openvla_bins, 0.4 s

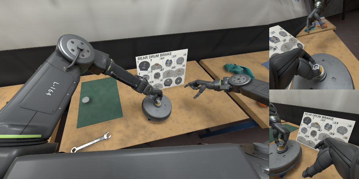R 344 12 555, -52 64 56, -36 -76 54, 51, tips 13 -4 105, 13 82 105, 5 37 63, -8 34 55, -18 32 50. L 156 75 585, 25 80 55, -82 48 -32, 6, tips 14 -26 104, 13 -52 105, 6 -38 52, -8 -36 47, -18 -35 43. Base. Head -3 54. Camera 650, 0 -58 -81

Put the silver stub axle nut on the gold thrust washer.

128 128 128 128 128 128 159 128 128 128 128 128 128 128 128 128 128 128 128 128 128 128 128 128 128 128 130 131 0 128 128 128 128 128 128 128 128 128 128 128 128 128 128 128 128 128 128 128 128
